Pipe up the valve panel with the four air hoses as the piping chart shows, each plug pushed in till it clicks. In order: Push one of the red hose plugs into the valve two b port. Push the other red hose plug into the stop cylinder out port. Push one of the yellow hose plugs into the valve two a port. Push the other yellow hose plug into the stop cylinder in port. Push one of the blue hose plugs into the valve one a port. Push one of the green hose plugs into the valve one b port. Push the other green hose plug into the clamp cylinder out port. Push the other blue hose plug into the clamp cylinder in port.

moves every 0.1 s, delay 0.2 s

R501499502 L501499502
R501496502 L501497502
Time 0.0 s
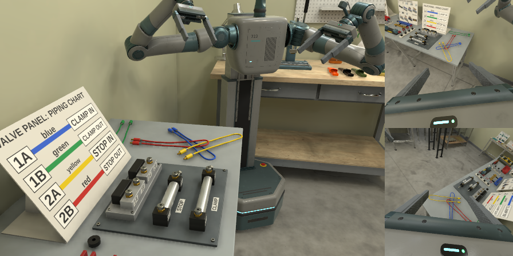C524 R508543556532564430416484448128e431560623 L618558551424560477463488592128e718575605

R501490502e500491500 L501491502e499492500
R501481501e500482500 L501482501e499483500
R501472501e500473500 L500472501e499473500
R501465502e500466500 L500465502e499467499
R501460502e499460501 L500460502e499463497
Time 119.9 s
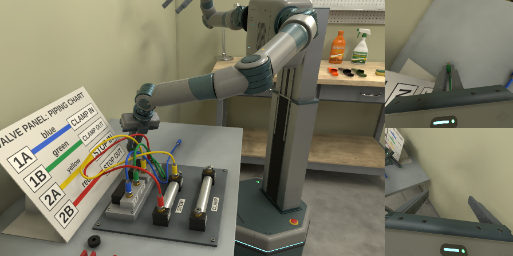C524 R469519682432564464443484580128e532537763 L441635501466588535586514549013e545554464

L505492502
L509484505
L515472508
L522461510499500500500e513476485
L528450511498501500500e520468481
L534442510495502500500
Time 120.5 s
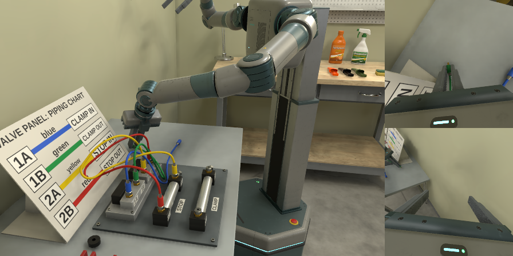C524 R469519682432564464443484580128e532537763 L444631502466588534586514549013e548550461

L538437506491504501500
L540435501487506502500
L542434494484507502500
L543435488482508501500
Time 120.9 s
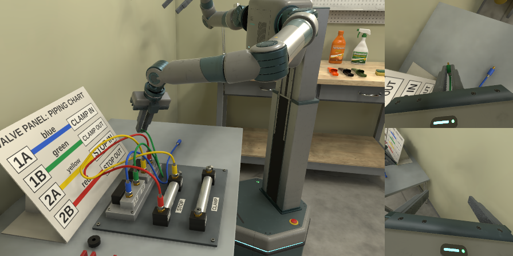C524 R469519682432564464443484580128e532537763 L453613505466589529587518546013e556538454

L544437481481508501500
L545439475480508500500e527462489
L546442469480509500500e530463490
L547445464479509499500
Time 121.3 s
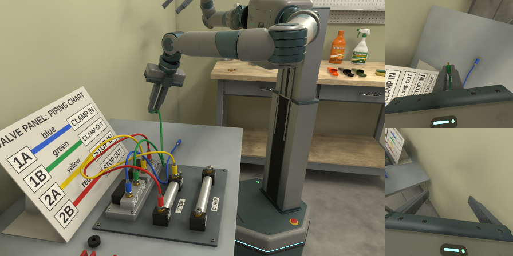C524 R469519682432564464443484580128e532537763 L466593501465593515589528535013e565526449

L548449458479509498500
L549453453479509498500
L549459448480509497500
L549464444480508497500
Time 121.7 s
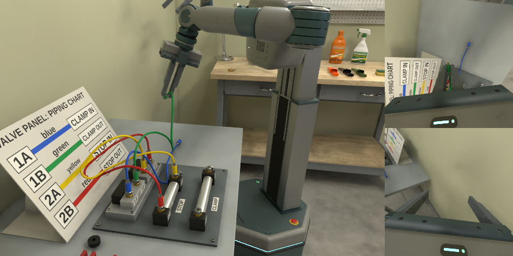C524 R469519682432564464443484580128e532537763 L480577490465594498592534519013e577517446

L547470439479508496500
L546475435479508495500e545495494
L543482431479508494500
L539488428479508494500
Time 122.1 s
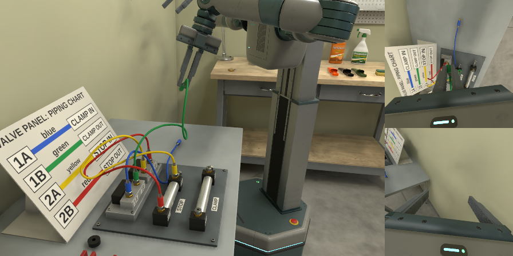C524 R469519682432564464443484580128e532537763 L494566473467592481594535503013e591515443

L534497425479508493500
L529503423480508493500
L523511422480507493500
L517518423480507493500
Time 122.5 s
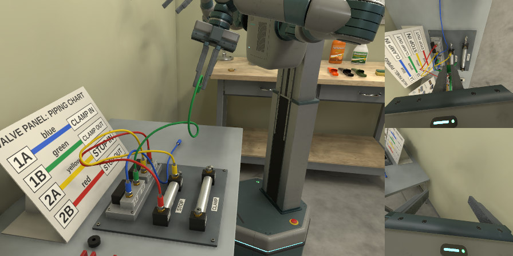C524 R469519682432564464443484580128e532537763 L506563451470588464595528488013e605517442

L510526425480507492500
L504532428480506492500
L499539433481506491500e497508500
L494545438482505492500
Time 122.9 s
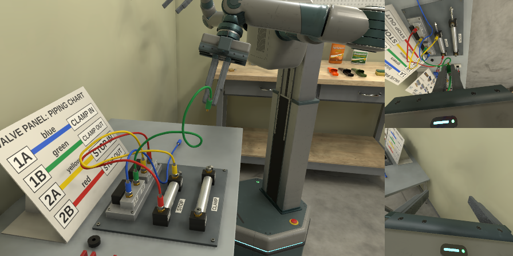C524 R469519682432564464443484580128e532537763 L510569427473582449596516476013e611522442

L490551445485505493500
L487556451489504495500
L486561460
L486564469
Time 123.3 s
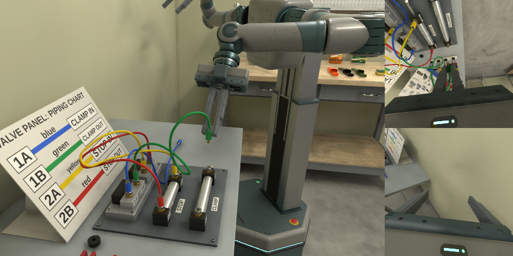C524 R469519682432564464443484580128e532537763 L508583408477574436595503469013e607525441

L489560478
L492553486
L495541492
L497530497
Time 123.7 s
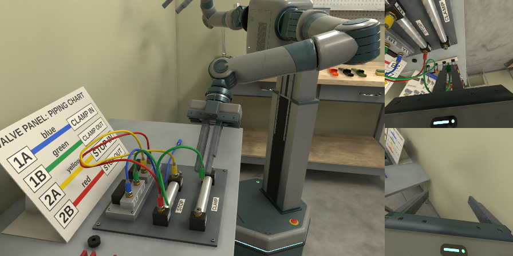C524 R469519682432564464443484580128e532537763 L504602398478571434595499467013e600529441

L499519498
hold
L500505500500500500500
hold
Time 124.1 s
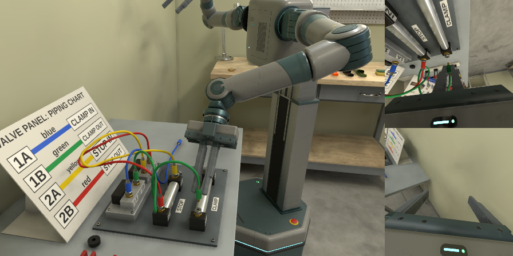C524 R469519682432564464443484580128e532537763 L503611396477571434594500467013e598532442

hold
hold
hold
hold
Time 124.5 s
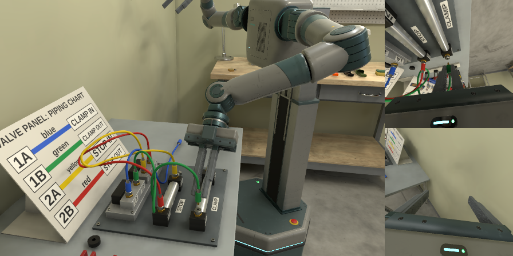C524 R469519682432564464443484580128e532537763 L503612396477571434594500467013e597532442

hold
L500498501
hold
hold
L501499501
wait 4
L501502501
L501506501
L501509501
L501509501
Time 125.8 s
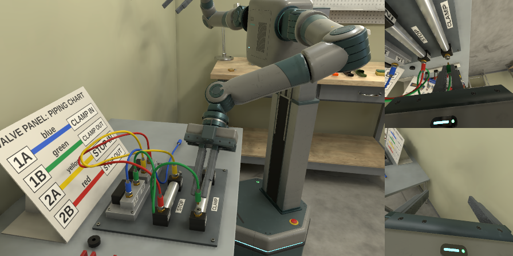C524 R469519682432564464443484580128e532537763 L503613396477571434594500467013e597532442

L501509500
L501508500
L501506500
hold
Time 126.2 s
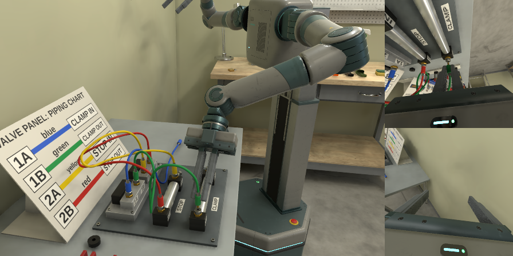C524 R469519682432564464443484580128e532537763 L503616396477571434594500467013e596534442

hold
hold
L501505502
L501509502501500500500
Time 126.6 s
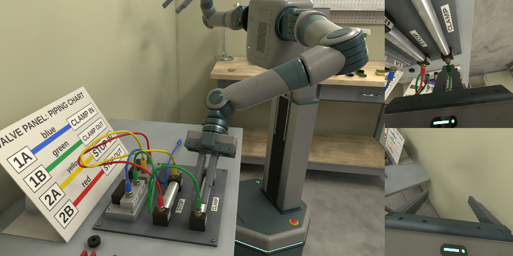C524 R469519682432564464443484580128e532537763 L503617396477571433594500467013e596534442

L501514502502500500500
L502518502503500499500
L502516502
hold
